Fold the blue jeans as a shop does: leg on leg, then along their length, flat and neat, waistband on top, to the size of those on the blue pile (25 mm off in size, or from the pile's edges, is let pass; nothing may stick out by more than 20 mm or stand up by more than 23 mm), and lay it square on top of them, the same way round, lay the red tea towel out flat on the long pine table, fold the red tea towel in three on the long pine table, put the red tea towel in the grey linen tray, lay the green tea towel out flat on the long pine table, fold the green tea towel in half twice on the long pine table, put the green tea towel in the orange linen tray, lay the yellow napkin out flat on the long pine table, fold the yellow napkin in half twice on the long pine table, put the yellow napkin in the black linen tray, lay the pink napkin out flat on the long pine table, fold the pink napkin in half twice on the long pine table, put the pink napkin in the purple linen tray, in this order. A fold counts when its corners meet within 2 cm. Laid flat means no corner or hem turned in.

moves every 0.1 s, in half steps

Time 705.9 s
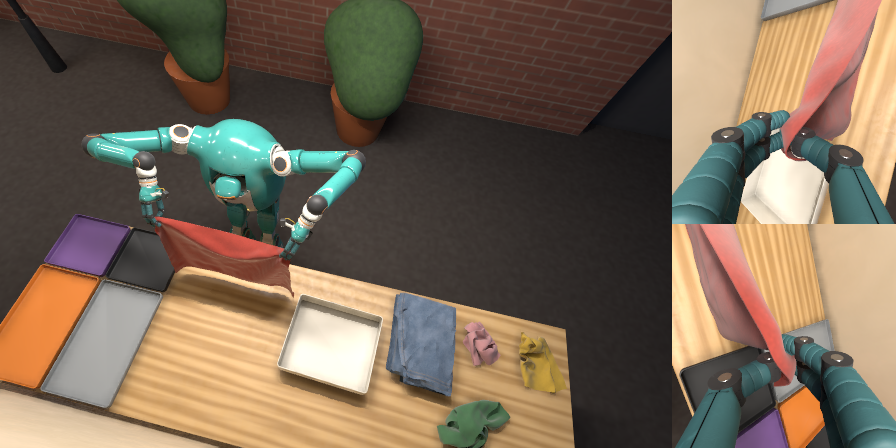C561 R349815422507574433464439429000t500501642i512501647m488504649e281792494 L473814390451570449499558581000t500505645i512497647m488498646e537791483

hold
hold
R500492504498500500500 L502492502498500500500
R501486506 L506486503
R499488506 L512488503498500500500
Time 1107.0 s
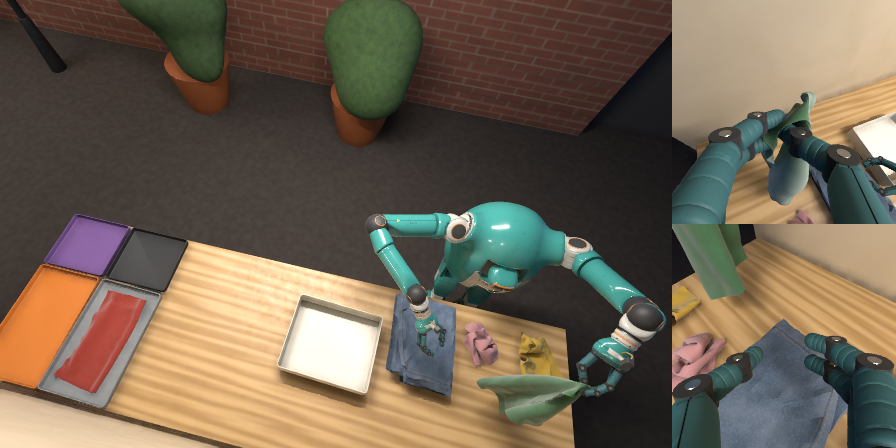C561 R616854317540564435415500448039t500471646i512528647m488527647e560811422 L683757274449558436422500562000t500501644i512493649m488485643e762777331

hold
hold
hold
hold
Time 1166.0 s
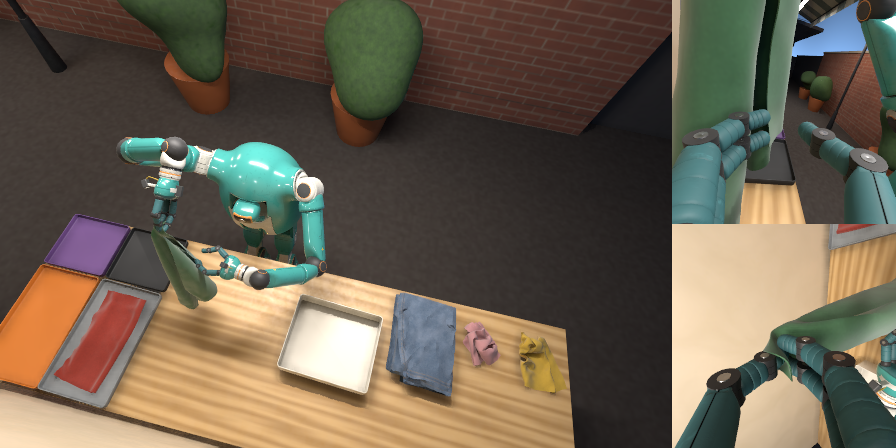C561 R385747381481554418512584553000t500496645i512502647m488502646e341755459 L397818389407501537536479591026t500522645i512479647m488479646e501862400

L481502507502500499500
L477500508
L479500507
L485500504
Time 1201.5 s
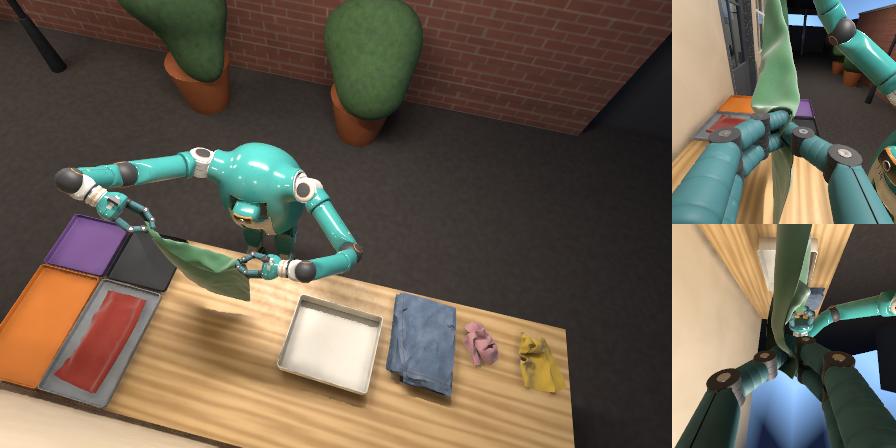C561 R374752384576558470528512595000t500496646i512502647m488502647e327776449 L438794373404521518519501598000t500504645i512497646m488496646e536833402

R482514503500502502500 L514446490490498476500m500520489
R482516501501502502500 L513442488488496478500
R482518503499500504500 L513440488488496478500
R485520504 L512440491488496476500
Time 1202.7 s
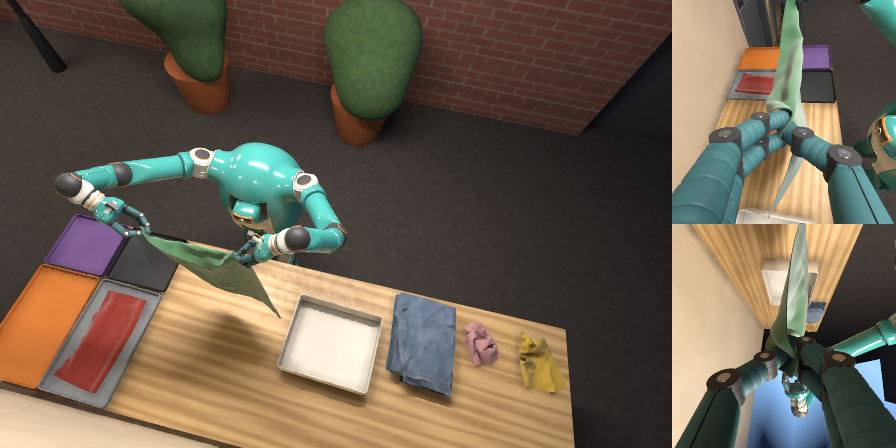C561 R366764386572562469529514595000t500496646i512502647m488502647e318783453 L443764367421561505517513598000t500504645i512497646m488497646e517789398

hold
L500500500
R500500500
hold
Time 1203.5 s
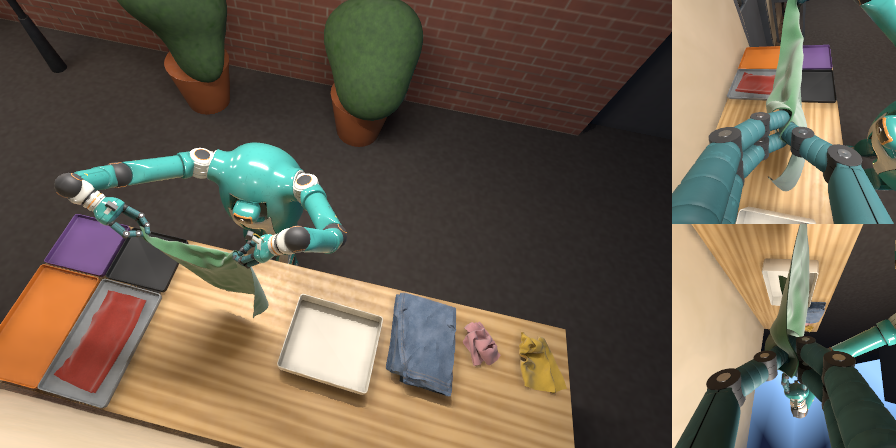C561 R366764385572562469529514595000t500496646i512502647m488502647e318783453 L443763367421561505516514598000t500504645i512497646m488497646e517789398

hold
hold
hold
hold
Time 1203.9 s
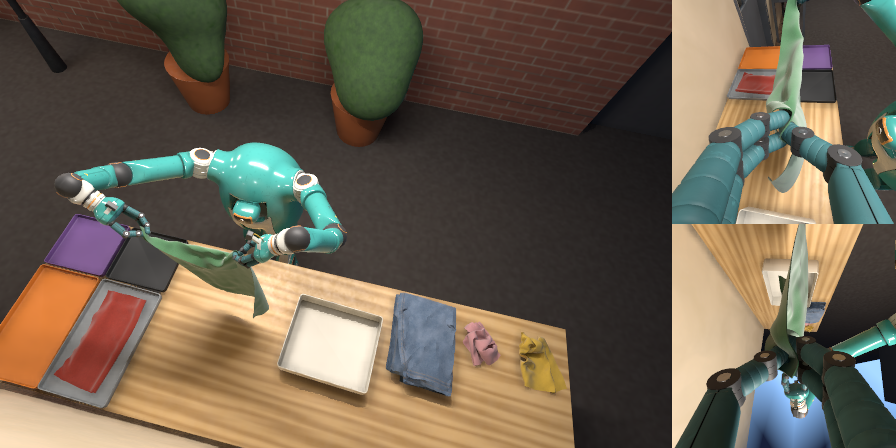C561 R366764385572562469529514595000t500496646i512502647m488502647e318783453 L443763367421561505516514598000t500504645i512497646m488497646e517788398

hold
E500497
E500490
E500487
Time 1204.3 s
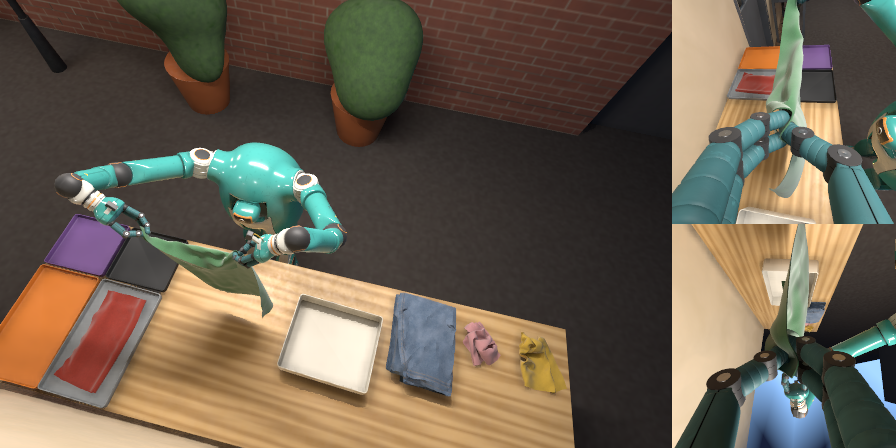C561 R366764385572562469529514595000t500496646i512502647m488502647e318783453 L443763367421561505516514598000t500504645i512497646m488497646e517788398

hold
hold
hold
hold
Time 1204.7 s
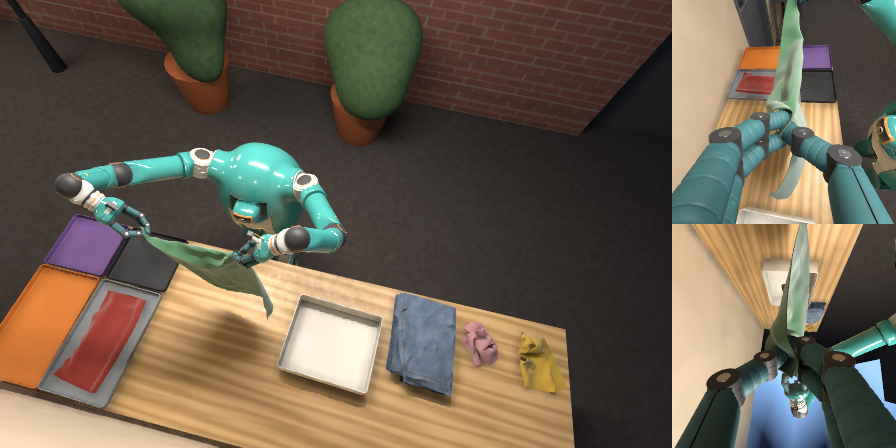C561 R366764385572562469529514595000t500496646i512502647m488502647e318783453 L443763367421561505516514598000t500504645i512497646m488497646e517789398

hold
hold
hold
hold
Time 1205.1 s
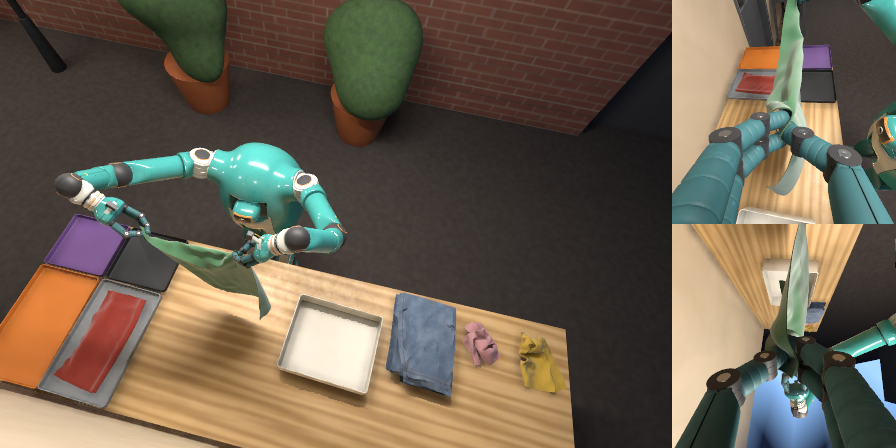C561 R366764385572562469529514595000t500496646i512502647m488502647e318783453 L443763367421561505516514598000t500504645i512497646m488497646e517789398

hold
hold
hold
hold
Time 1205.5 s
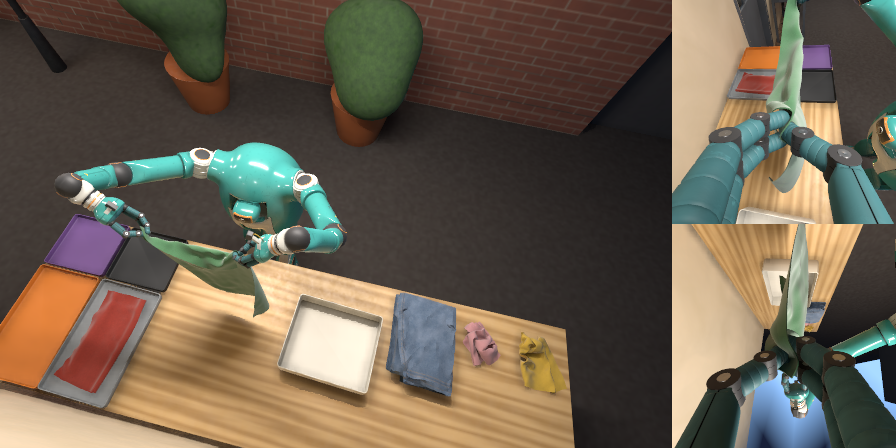C561 R366764385572562469529514595000t500496646i512502647m488502647e318783453 L443763367421561505516514598000t500504645i512497646m488497646e517789398

hold
hold
hold
hold
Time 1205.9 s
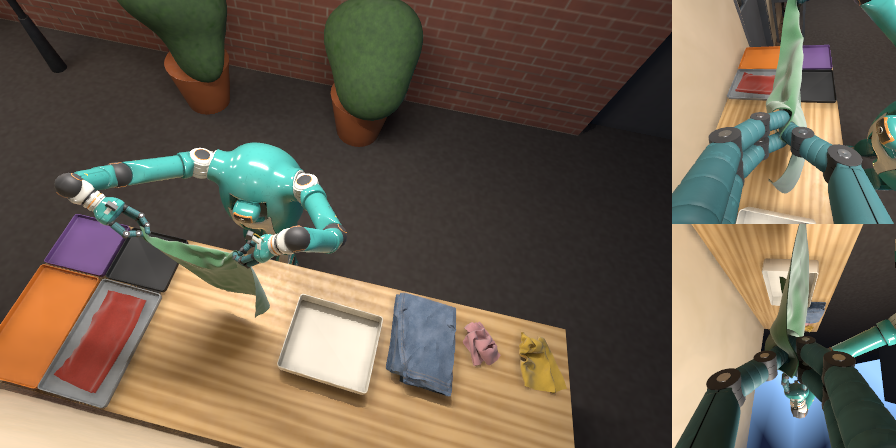C561 R366764385572562469529514595000t500496646i512502647m488502647e318783453 L443763367421561505516514598000t500504645i512497646m488497646e517789398

hold
hold
hold
hold
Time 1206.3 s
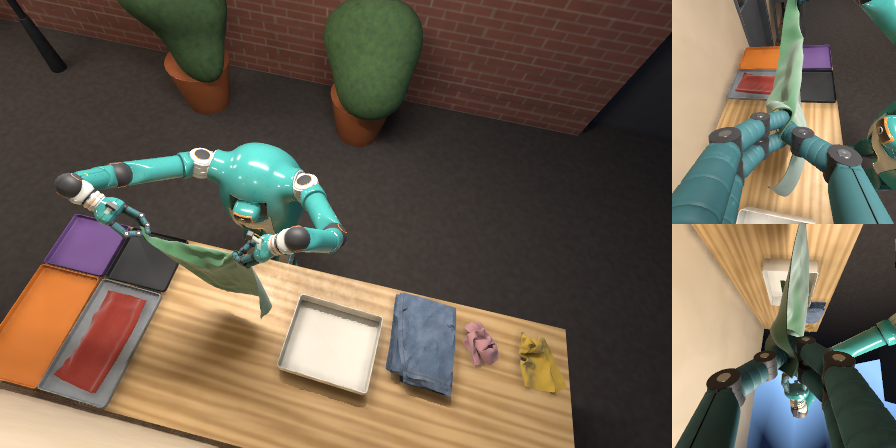C561 R366764385572562469529514595000t500496646i512502647m488502647e318783453 L443763367421561505516514598000t500504645i512497646m488497646e517789398

hold
hold
hold
hold
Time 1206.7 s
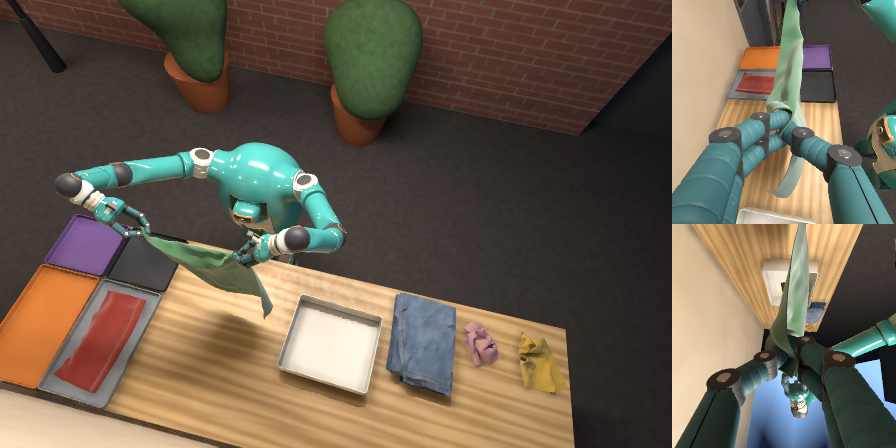C561 R366764385572562469529514595000t500496646i512502647m488502647e318783453 L443763367421561505516514598000t500504645i512497646m488497646e517789398

hold
hold
hold
hold
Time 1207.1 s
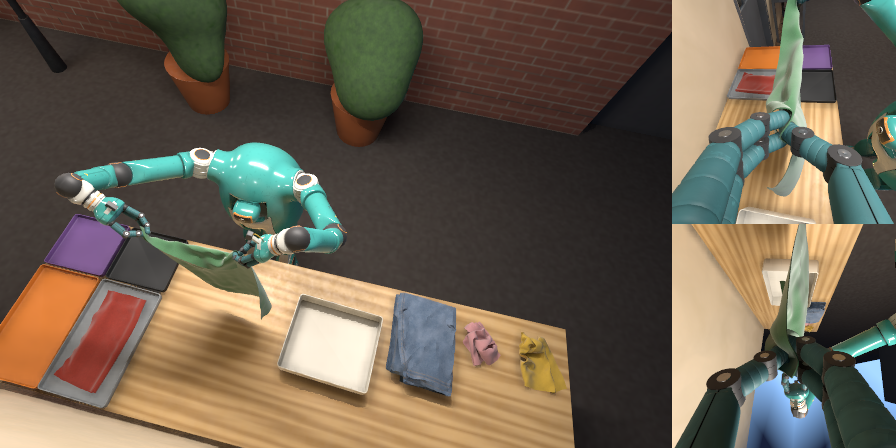C561 R366764385572562469529514595000t500496646i512502647m488502647e318783453 L443763367421561505516514598000t500504645i512497646m488497646e517789398

hold
hold
hold
hold
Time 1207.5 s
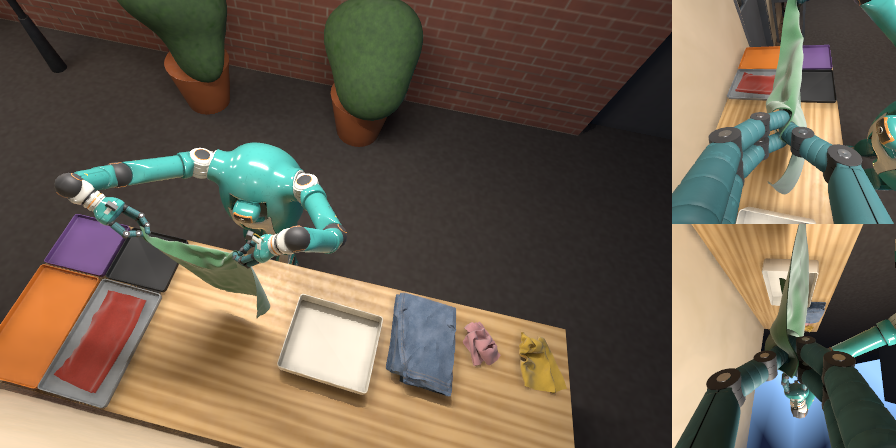C561 R366764385572562469529514595000t500496646i512502647m488502647e318783453 L443763367421561505516514598000t500504645i512497646m488497646e517789398

hold
hold
hold
R498500500
R494500501 L504504499
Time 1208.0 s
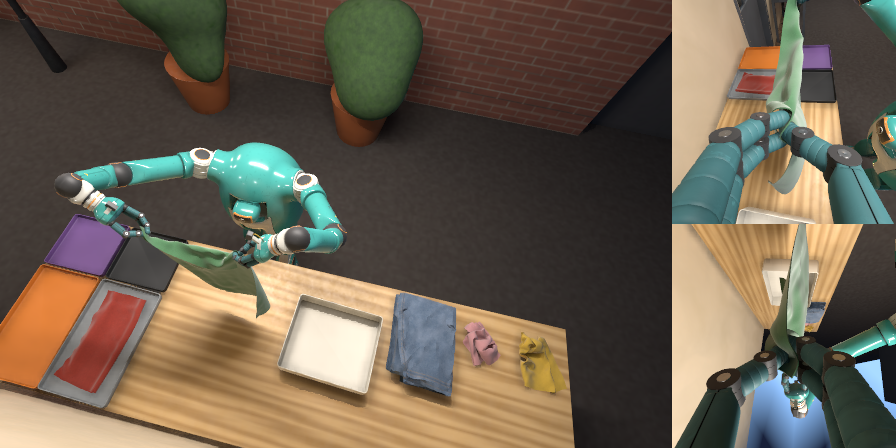C561 R366764385572562469529514595000t500496646i512502647m488502647e318783454 L443763367421561505516514598000t500504645i512497646m488497646e517789398

R492498502 L506508500
R492496502 L508508500
R495496503498500501500 L508506498
R495498503 L508506498
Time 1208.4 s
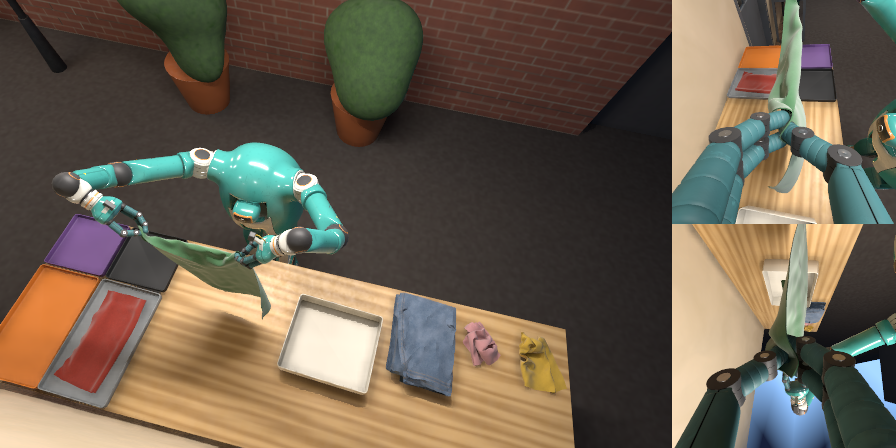C561 R364763386572562469529514595000t500496646i512502647m488502647e318783454 L444765367421561505516514598000t500504645i512497646m488497646e519790398

R492500502 L506508499
R492498502 L508508498
R492498500 L507508496
R494498502 L506508498
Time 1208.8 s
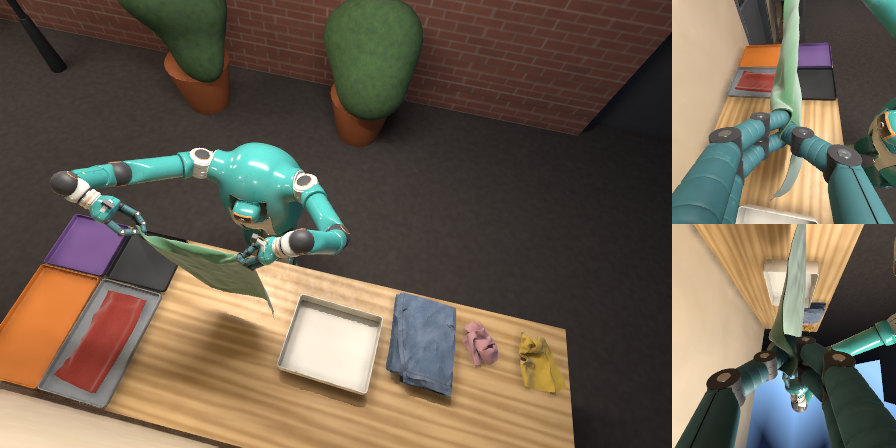C561 R363763386572561469529514595000t500496646i512502647m488502647e318783454 L446767366421561505516514598000t500504645i512497646m488497646e520791398

R494498501 L506508499
R494498502 L508506498
R494498501 L508506498
hold
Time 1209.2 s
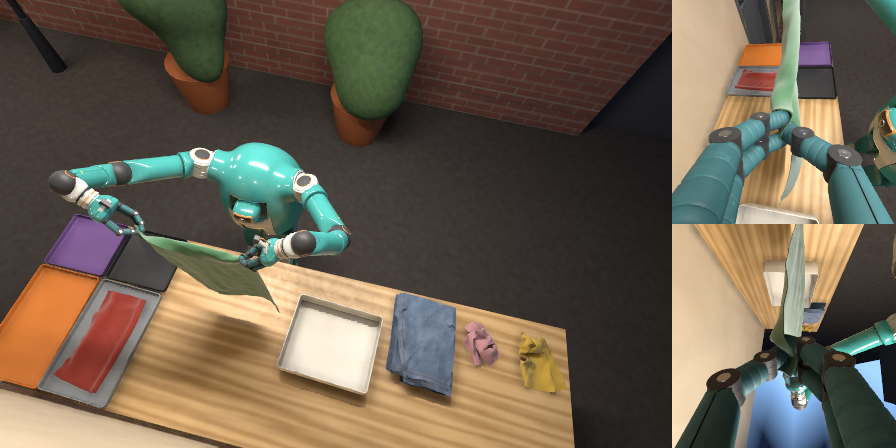C561 R362763387572562469529514595000t500496646i512502647m488502647e318783454 L447768366421561505516514598000t500504645i512497646m488497646e521792398

hold
hold
hold
hold
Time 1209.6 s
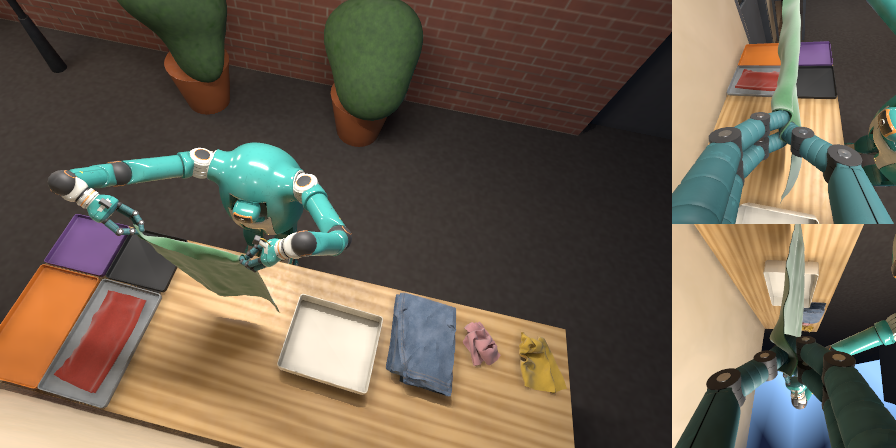C561 R361763387572561469529514595000t500496646i512502647m488502647e318783455 L447768366421561505516514598000t500504645i512497646m488497646e522793398

hold
hold
hold
hold
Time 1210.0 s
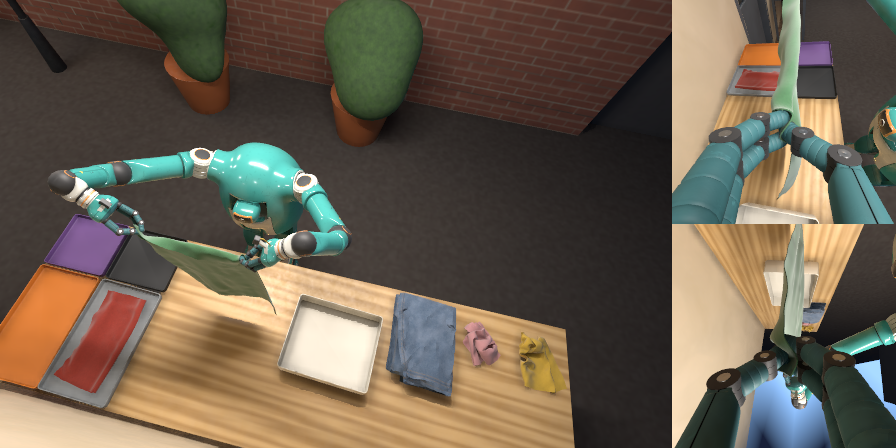C561 R361763387572562469529514595000t500496646i512502647m488502647e318783455 L447768366421561505516514598000t500504645i512497646m488497646e522793398

hold
hold
hold
hold
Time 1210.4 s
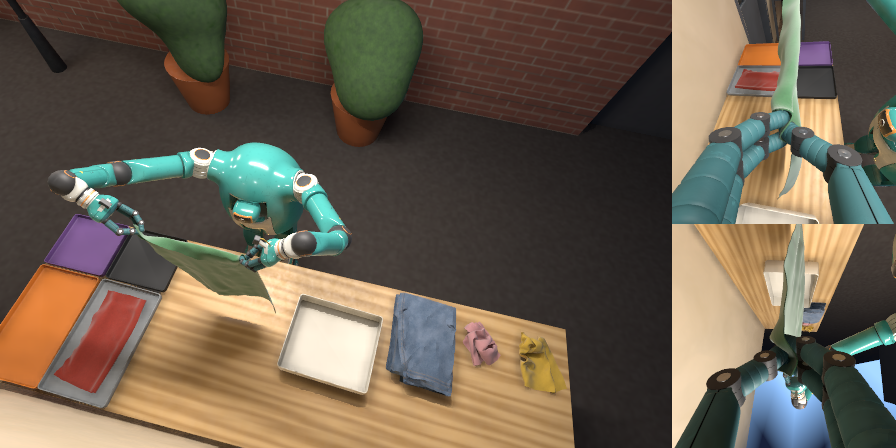C561 R361763387572562469529514595000t500496646i512502647m488502647e318783455 L447768366421561505516514598000t500504645i512497646m488497646e522793398

hold
hold
hold
hold
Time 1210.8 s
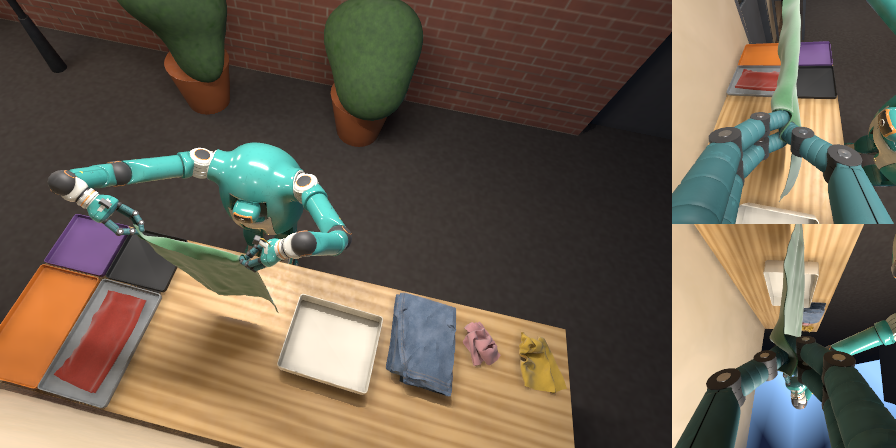C561 R361763387572562469529514595000t500496646i512502647m488502647e318783455 L447768366421561505516514598000t500504645i512497646m488497646e522793398

hold
R502496500 L497508503
R506492499 L491520504502500501500
R510488499501500498500 L483534506505502503500
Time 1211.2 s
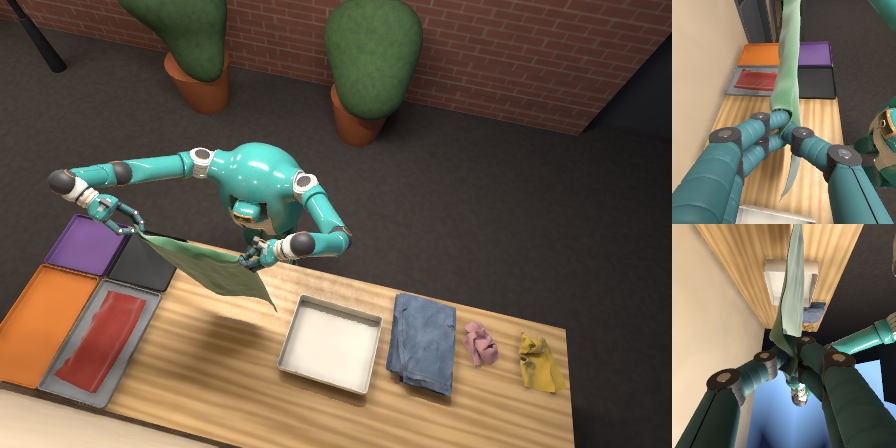C561 R362762386572561469529514595000t500496646i512502647m488502647e318782454 L446771367421561505516512598000t500504645i512497646m488497646e522794398

R516484498 L478544510507502504500e516532498
R522480496501500496500 L470556512510502506500e518540497
R524478496 L464562511512504505500
R523480494501498496500 L462566512512504505500
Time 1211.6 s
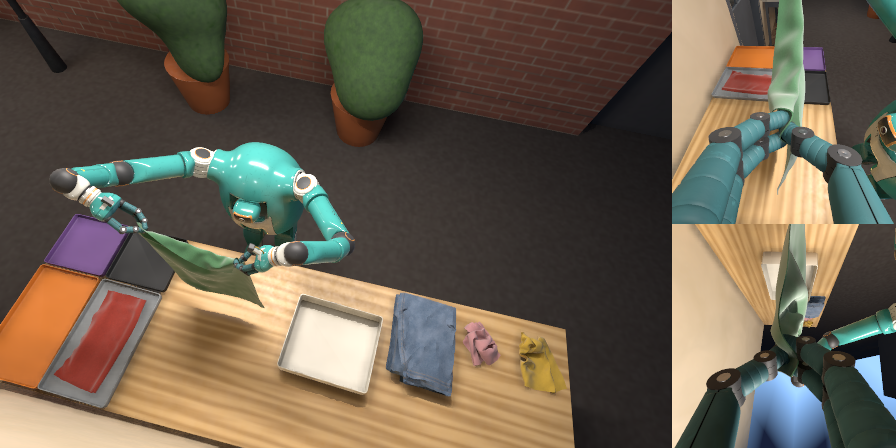C561 R367757386574560469529513595000t500496646i512502647m488502647e321780452 L439784369419557512518506598000t500504645i512497646m488497646e525803397

R523480494500498494500 L462562514512504507500
R521482494 L460562514510502506500
R519482495501500496500 L456562513507500504500
R519482495 L454562514503500503500
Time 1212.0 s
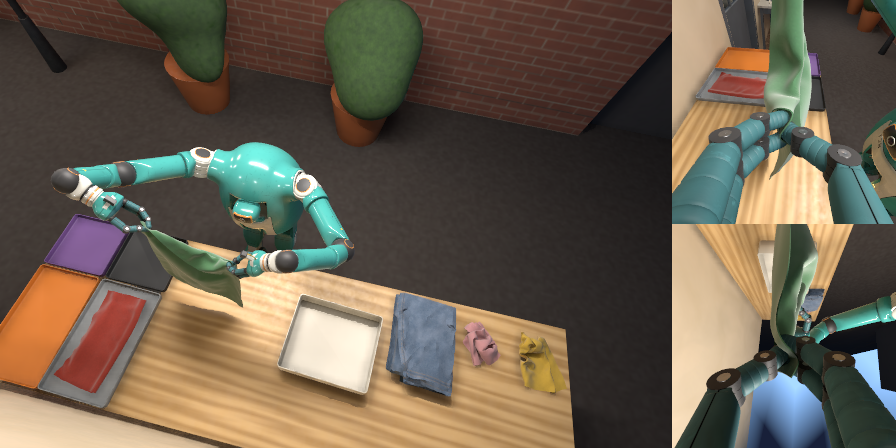C561 R371753385577557470528511595000t500496646i512502647m488502647e325777450 L430797372417553516519500598000t500504645i512497646m488497646e526813396

R519484493501498498500 L454564514501500504500
R521486494501498498500 L452560513501498502500
R521488494501498496500 L451556511501498502500
R519488495 L452554512500498502500
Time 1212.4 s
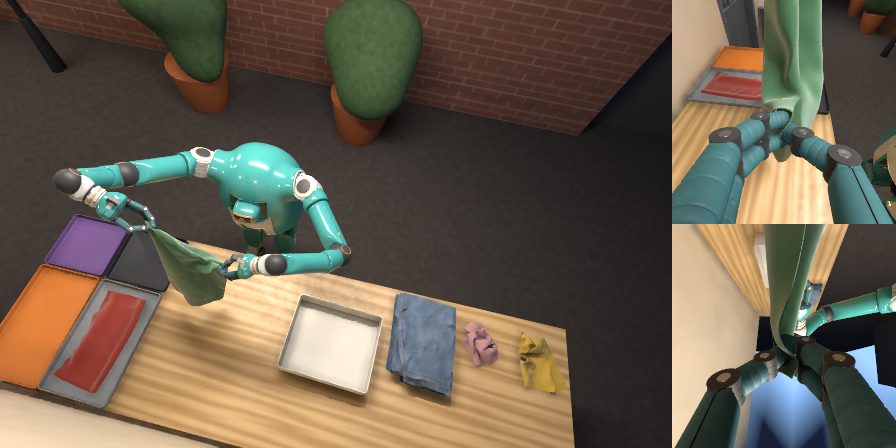C561 R376750383578556472527510596000t500496646i512502647m488502647e329775448 L419810375416551515518500598000t500504645i512497646m488497646e524821394

R517488494501500498500 L454554512500498502500
R517490496501500498500 L457546511500498502500
R515494496501498498500 L463540510501498502500e491516496
R510494497501498498500 L471530508
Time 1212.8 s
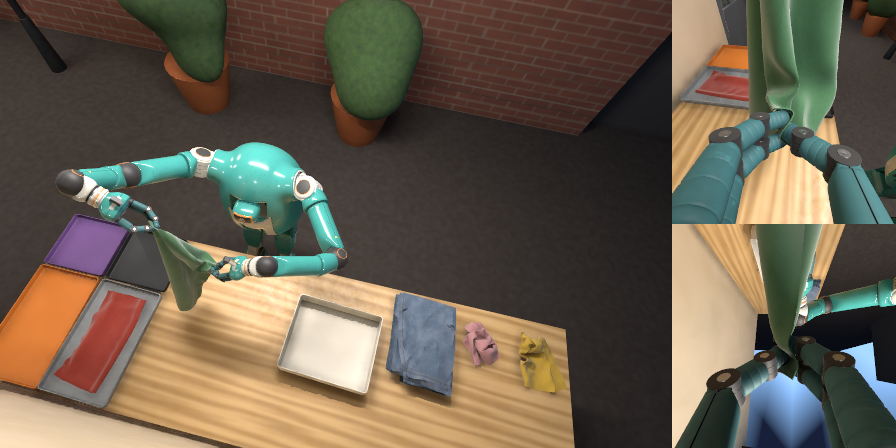C561 R379749382579555473526508596000t500496646i512502647m488502647e332774446 L410820377415550514517500599000t500504645i512497646m488497646e521826393

L481518505
R502498500 L491508504
hold
L500500500
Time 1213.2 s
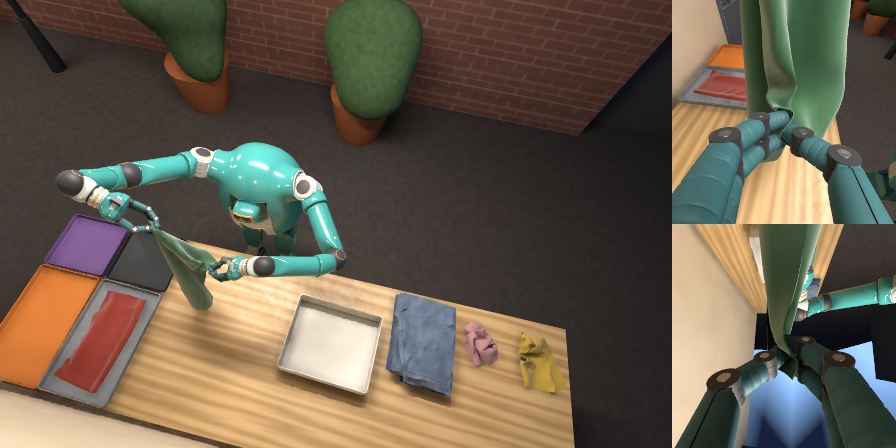C561 R380748382579555474526508596000t500496646i512502647m488502647e333773446 L408821378415550514517500599000t500504645i512497646m488497646e520827393

hold
hold
hold
hold
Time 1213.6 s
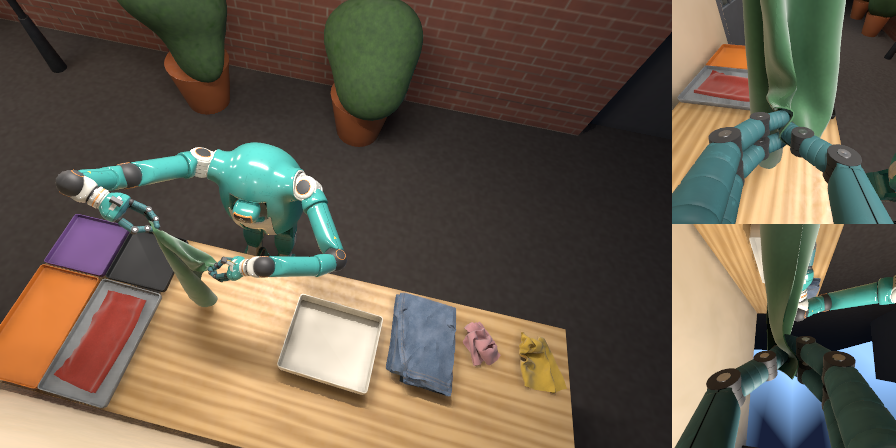C561 R380748382579555474526508596000t500496646i512502647m488502647e333773446 L408821378415550514517500599000t500504645i512497646m488497646e520827393

hold
hold
hold
hold
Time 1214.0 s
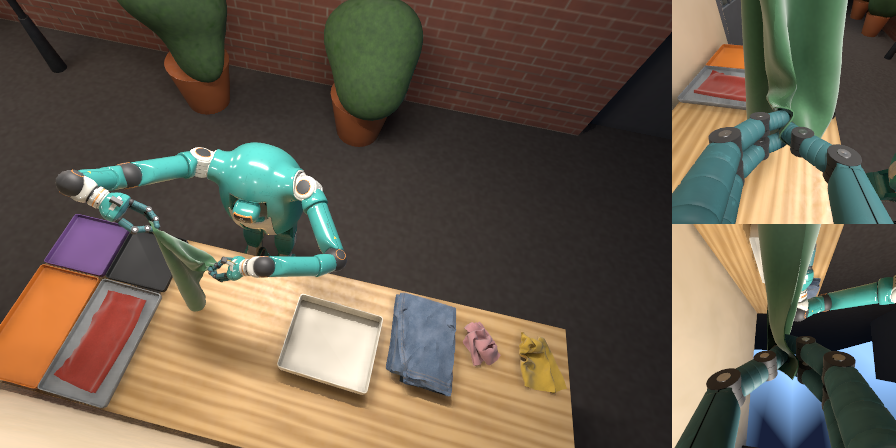C561 R380748382579555474526508596000t500496646i512502647m488502647e333773446 L408821378415550514517500599000t500504645i512497646m488497646e520827393

hold
hold
hold
hold
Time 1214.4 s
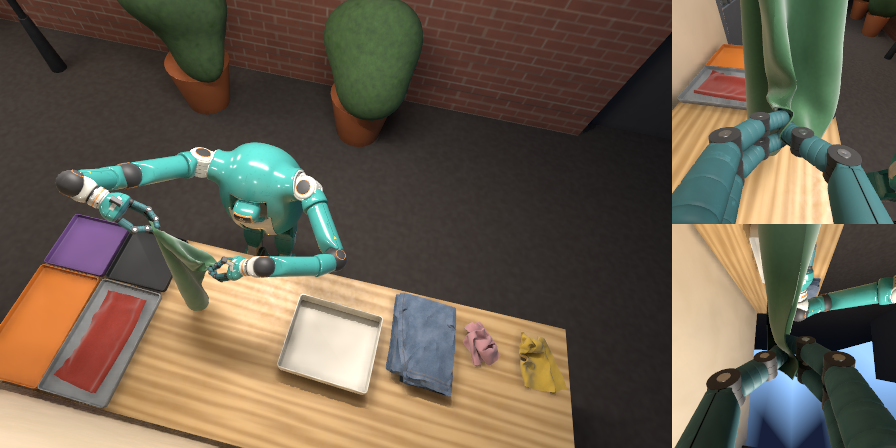C561 R380748382579555474526508596000t500496646i512502647m488502647e333773446 L408821378415550514517500599000t500504645i512497646m488497646e520827393

hold
hold
hold
hold
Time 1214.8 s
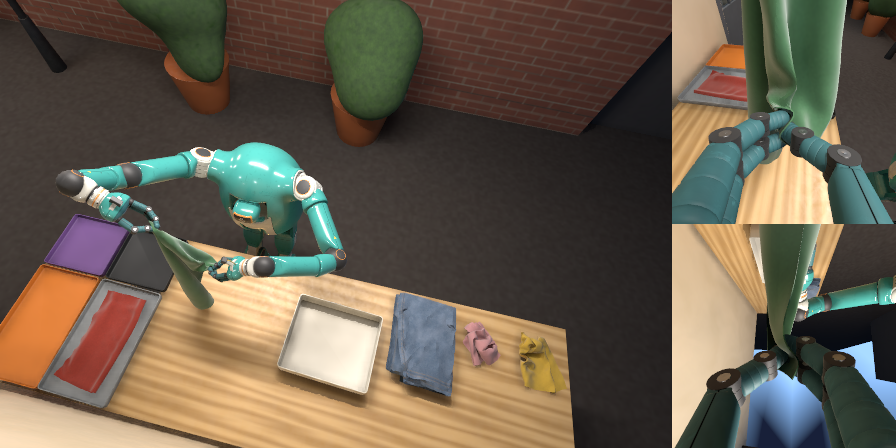C561 R380748382579555474526508596000t500496646i512502647m488502647e333773446 L408821378415550514517500599000t500504645i512497646m488497646e520827393

hold
hold
hold
hold
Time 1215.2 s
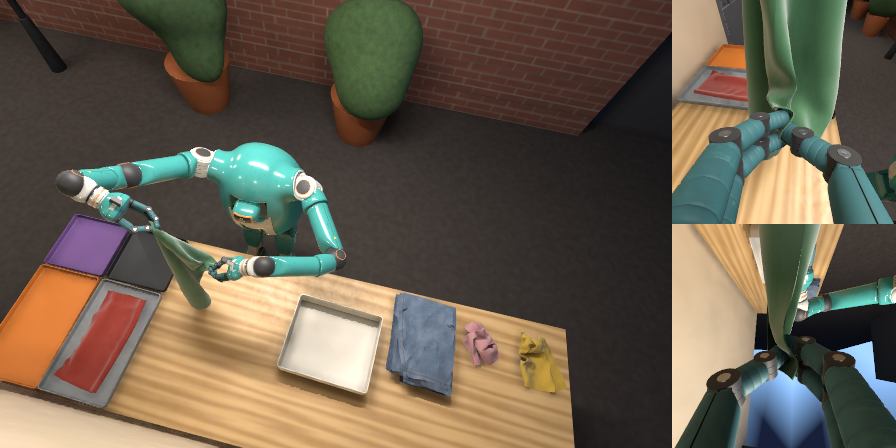C561 R380748382579555474526508596000t500496646i512502647m488502647e333773446 L408821378415550514517500599000t500504645i512497646m488497646e520827393

hold
hold
hold
hold
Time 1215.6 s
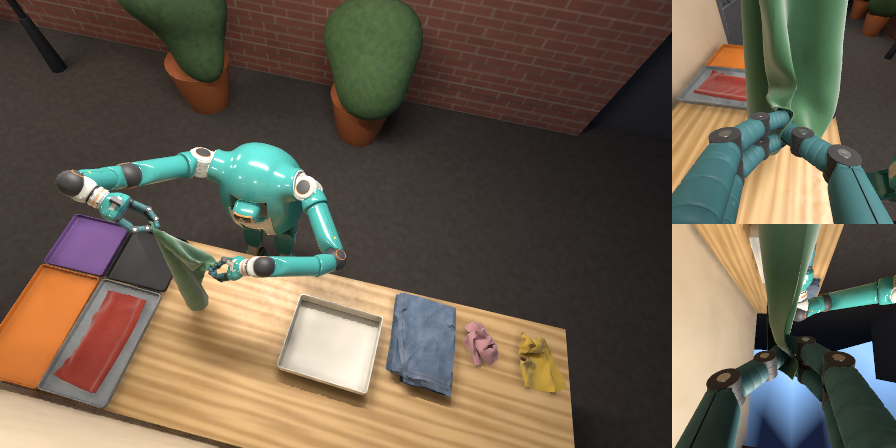C561 R380748382579555474526508596000t500496646i512502647m488502647e333773446 L408821378415550514517500599000t500504645i512497646m488497646e520827393

hold
hold
hold
hold
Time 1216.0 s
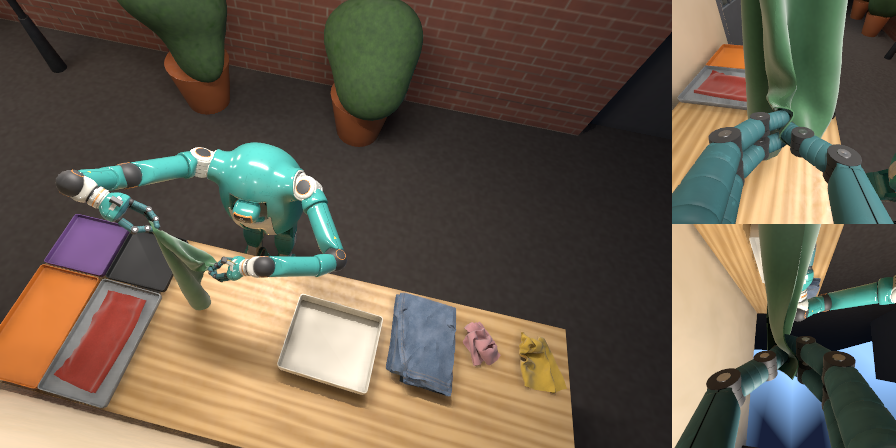C561 R380748382579555474526508596000t500496646i512502647m488502647e333773446 L408821378415550514517500599000t500504645i512497646m488497646e520827393

hold
hold
hold
hold
